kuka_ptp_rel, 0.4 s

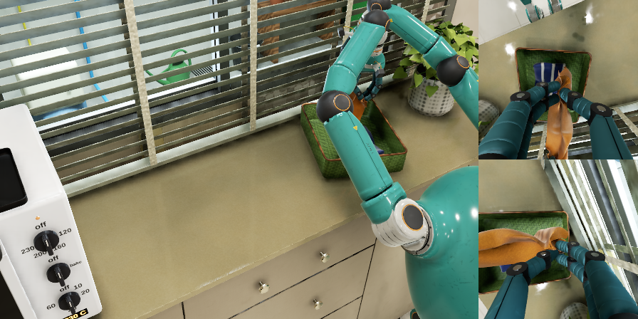R joints 147 36 -76 32 -79 99 -126, 670 -69 280, 29 18 -94, 90 -39 21, 0, tips 0 -8 146, 12 4 147, -12 3 146. L joints 154 42 -78 67 122 -111 -46, 481 12 281, 2 -3 -100, 37 93 -2, 0, tips 0 11 146, 12 -5 147, -12 -5 147. Torso joints 362. Base. Camera -446 983 1055, 68 -39 -62, -50 -86 -1

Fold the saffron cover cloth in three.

R: PTP_REL {A1 -4.04, A2 0.94, A3 -1.16, A4 2.52, A5 -0.11, A6 0.80, A7 -0.27}
R: GRIP(0.5)
L: PTP_REL {A1 -2.96, A2 -1.05, A3 -2.41, A4 4.46, A5 -0.10, A6 5.11, A7 2.35}
